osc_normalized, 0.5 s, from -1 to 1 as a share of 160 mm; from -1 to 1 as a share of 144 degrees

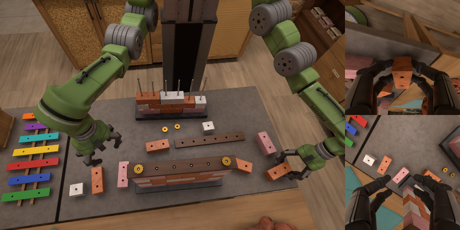R 563 -330 222, 0 0 -100, -70 71 0, 48, tips 18 -32 147, 18 32 146, -18 33 147, -18 -32 147. L 611 349 32, 15 -41 -90, 94 34 0, 33, tips 19 24 146, 18 -25 145, -18 -25 146, -18 25 146. Base. Camera 752 -137 782, -48 5 -88, 5 100 2

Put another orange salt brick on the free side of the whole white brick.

[0.000, 0.000, 0.000, 0.000, 0.000, 0.000, 0.23, 0.000, 0.000, 0.000, 0.000, 0.000, 0.000, 0.000, 0.000, 0.000, 0.000, 0.000, 0.000, 0.007, 0.005, 0.306, 0.000, 0.000, 0.000, 0.71, 0.000, 0.002, 0.006, 0.000, 0.000, 0.000, 0.000, 0.000, 0.000, 0.000, 0.004, 0.007, 0.000, 0.000, 0.000]
